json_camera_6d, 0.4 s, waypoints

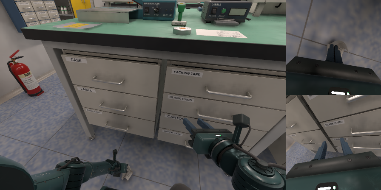R 172 93 422, -16 -31 94, 98 5 18, 44. L -128 487 822, 22 53 82, 97 -7 -22, 2. Head 15 38. Camera 947, 0 -79 -62
{"right": {"position": [0.172, 0.093, 0.422], "rotation": [0.106, -0.950, -0.294, 0.982, 0.053, 0.184], "gripper": 0.044}, "left": {"position": [-0.128, 0.487, 0.822], "rotation": [0.060, -0.844, 0.533, 0.974, -0.067, -0.215], "gripper": 0.002}, "head": [0.261, 0.664]}

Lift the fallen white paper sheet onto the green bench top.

{"right": {"position": [0.172, 0.093, 0.422], "rotation": [0.106, -0.950, -0.294, 0.982, 0.053, 0.183], "gripper": 0.044}, "left": {"position": [-0.130, 0.485, 0.819], "rotation": [0.062, -0.835, 0.547, 0.970, -0.079, -0.231], "gripper": 0.001}, "head": [0.261, 0.664]}
